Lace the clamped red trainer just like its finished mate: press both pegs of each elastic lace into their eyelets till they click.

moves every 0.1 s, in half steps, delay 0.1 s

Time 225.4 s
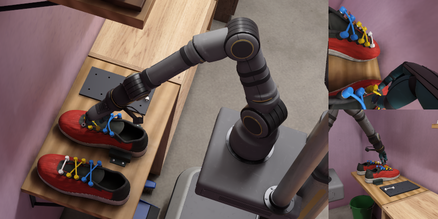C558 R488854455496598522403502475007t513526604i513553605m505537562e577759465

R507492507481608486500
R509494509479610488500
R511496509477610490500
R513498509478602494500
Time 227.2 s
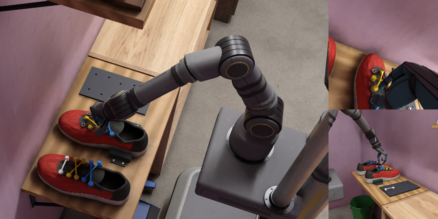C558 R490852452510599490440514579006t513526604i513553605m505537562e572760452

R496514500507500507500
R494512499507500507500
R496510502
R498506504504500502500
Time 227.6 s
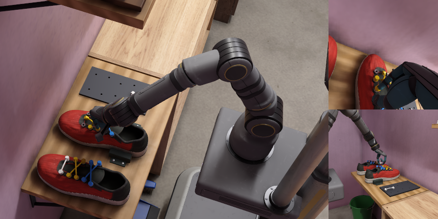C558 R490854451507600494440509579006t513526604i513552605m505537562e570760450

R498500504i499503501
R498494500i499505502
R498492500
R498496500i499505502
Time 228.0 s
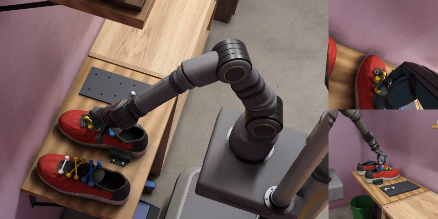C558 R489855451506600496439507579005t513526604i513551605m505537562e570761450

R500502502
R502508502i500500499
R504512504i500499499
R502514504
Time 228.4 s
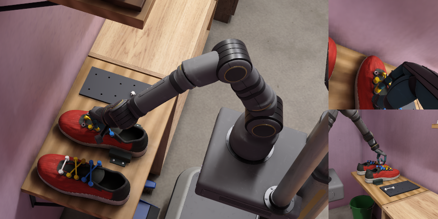C558 R489854451505600496439507579007t513526604i513554606m505537562e570760450

R499512506
R499510506
R499510506i499505502
R499510506i499507502
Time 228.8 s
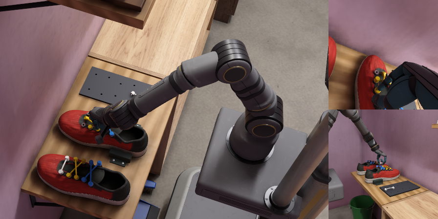C558 R489855452505600496439506579004t513526604i514548604m505537562e570761450

R502510504i499509502
R504512504i498510502
R506512503i498512503
R506512503i498513503
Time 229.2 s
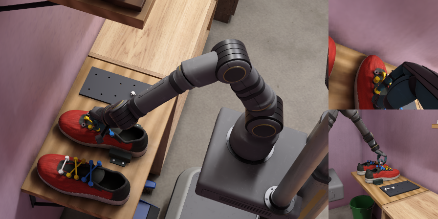C558 R489855452505600496439506579004t513526604i514547603m505537562e570761450

R504514504i498514503
R499516506i498515503
hold
Ri498517504
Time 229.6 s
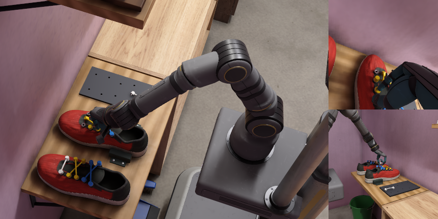C558 R489855452505600496439506579004t513526604i514548603m505537562e570761450

Ri497518504
Ri497520504
Ri497521504
Ri497522504
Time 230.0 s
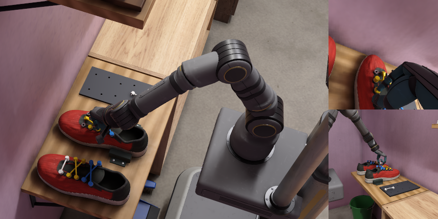C558 R489855452505600496439506579004t513526604i514548604m505537562e570761450

R499512506i497523503
R498506504i497525503
R496500502i497526502
R496494500i497523501
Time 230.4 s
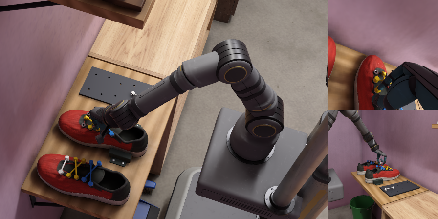C558 R489855452505600496439506579009t513526604i512558607m505537562e570761450

R496486498i499508499
R498484498i500499500
R498492500i502485499
R498498502i502482499
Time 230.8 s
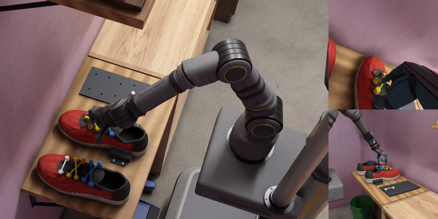C558 R489854452506600496439507579015t513526604i511571607m505537562e570761450

R500504504i502485498
R501510506i501492499
R503512506
R504512504
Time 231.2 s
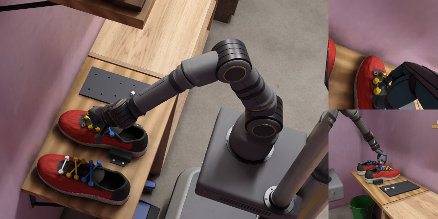C558 R489855452506600496439507579007t513526604i513554605m505537562e570761450

R502510504
hold
R502508502
R502510502
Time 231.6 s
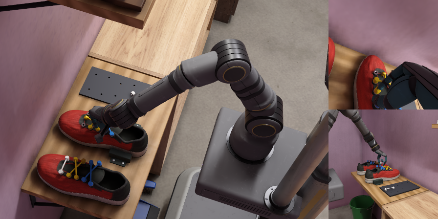C558 R489855452505600496439506579006t513526604i513552605m505537562e570761450

R502510502
R502512502i499502501
R504514502i499503501
hold
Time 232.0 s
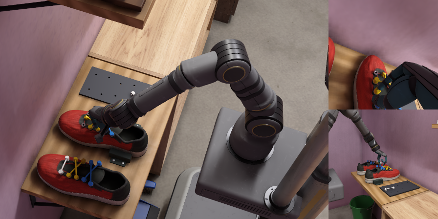C558 R489855453505600496439506579005t513526604i513551605m505537562e570761450

R506516501i499504501
Ri499505501
hold
Ri499505501
Ri499506502
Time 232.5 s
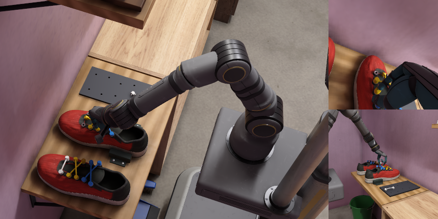C558 R489856452504600496439506579005t513526604i513551605m505537562e570761450

hold
R506514503
R504508498i499507502
R504500496
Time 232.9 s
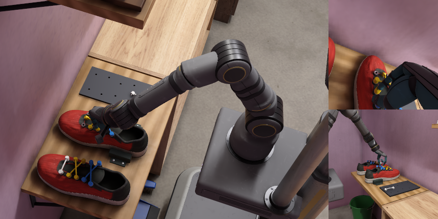C558 R489855452504600496439506579005t513526604i513552605m505537562e570761449

R506490503
R509484515
R511480531i499504500
R513484537i500497499
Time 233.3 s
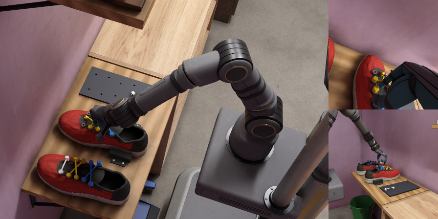C558 R490854453505600496439507579008t513526604i512558607m505537562e571760450

R509490529i500496499
Ri501496499
hold
hold
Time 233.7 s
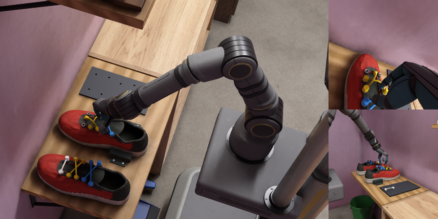C558 R491852457506600496439507579006t513526604i513553605m505537562e573759451

hold
R495500506500522504500
R491500509497544506500e478514500
R485502513497570510500e462522497
R483502514499586512500e452530494
R481502512501596514500
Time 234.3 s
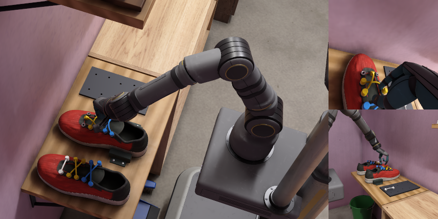C558 R490852459502600494456506590006t513526604i513553605m505537562e571760451

R481502512503600514500
R479502512505600514500
R479502512507600513500
R479502512509600511500
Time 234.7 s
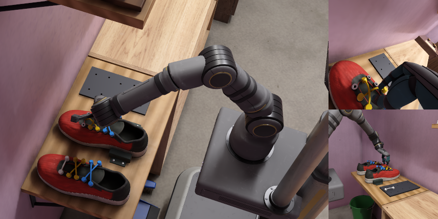C558 R487852462491600497511504599006t513526604i513553605m505537562e561767448

R479502512509596509500
R481502510509586507500
R485500507510570505500
R491500505506546503500
